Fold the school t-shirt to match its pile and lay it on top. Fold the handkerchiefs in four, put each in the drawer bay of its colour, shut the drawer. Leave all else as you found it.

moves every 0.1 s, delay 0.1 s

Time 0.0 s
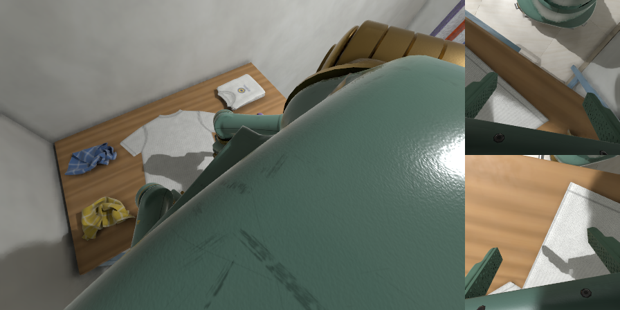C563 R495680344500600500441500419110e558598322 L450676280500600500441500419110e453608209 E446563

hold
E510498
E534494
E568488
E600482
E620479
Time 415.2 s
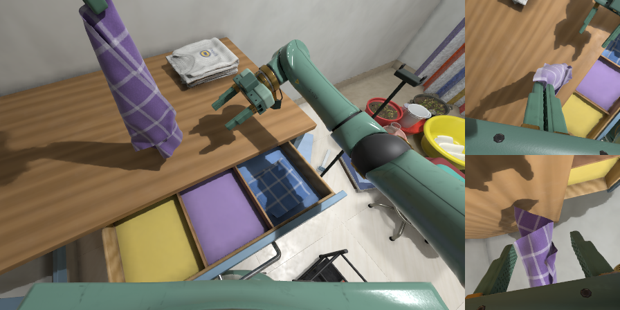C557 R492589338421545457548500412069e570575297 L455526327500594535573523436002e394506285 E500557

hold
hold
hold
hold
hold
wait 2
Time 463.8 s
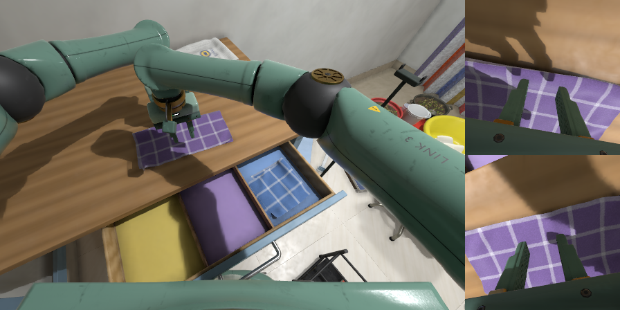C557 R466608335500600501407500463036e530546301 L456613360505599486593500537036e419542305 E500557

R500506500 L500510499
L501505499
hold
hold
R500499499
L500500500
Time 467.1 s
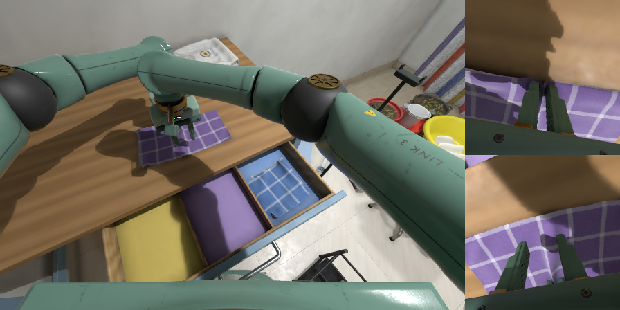C557 R466610335499600501407499463036e530548301 L456620360505599487593500537011e420547305 E500557

hold
L500501499500500500497
R500500500
hold
hold
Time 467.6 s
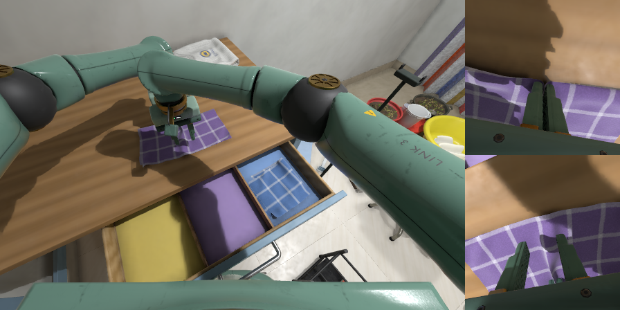C557 R466610335499600501407499463036e530548301 L456620360505599487593500537003e420547304 E500557

hold
L500501500500500500507
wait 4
L500497500500500500490
L499492501
L499489502
L499488502
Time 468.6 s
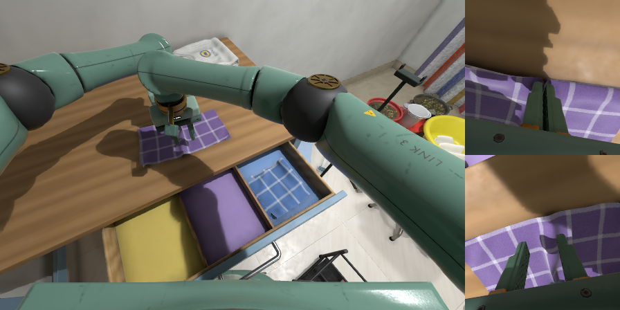C557 R466610335499600501407499463036e530548301 L455618360505599487593500537003e420546304 E500557

L499488503
L499488503
L499492502
L500497500
hold
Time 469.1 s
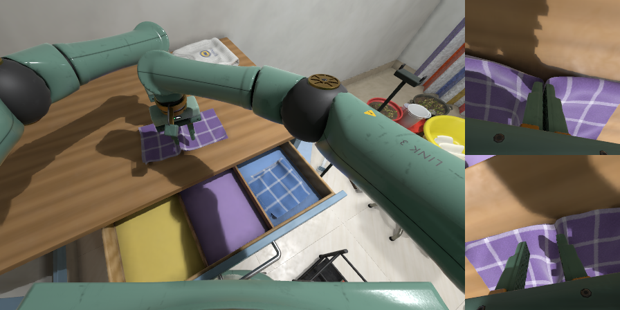C557 R466610335499600501407499463036e530548301 L455613362505599487593500537003e420544305 E500557

hold
hold
R498501502500500500529
R496504505
R495506506
R495508505
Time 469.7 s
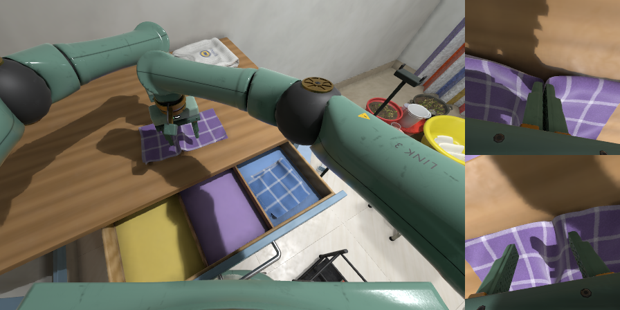C557 R465611337499600501407499463065e528548300 L455614362505599487593500537003e420544305 E500557

R497510502
R499512501
R501512500
R500511499
R500509499
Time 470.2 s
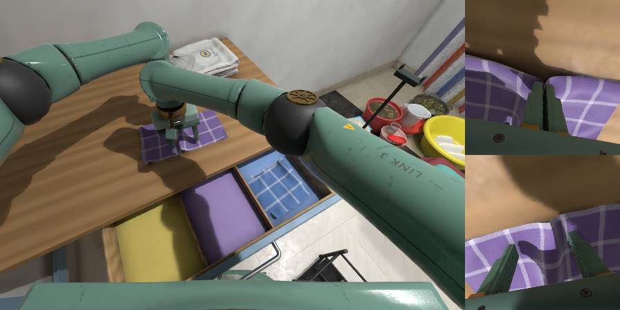C557 R464617338499600500407499463065e523551297 L455614362505599487593500537003e420544305 E500557

R500507499
hold
hold
hold
R501499499502500501500
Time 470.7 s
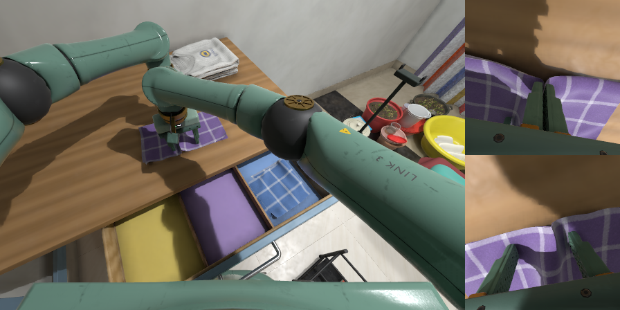C557 R464620337499600501407499463065e523553296 L455614362505599487593500537003e420544305 E500557

R501499499504500501500
R502499499
hold
hold
hold
hold
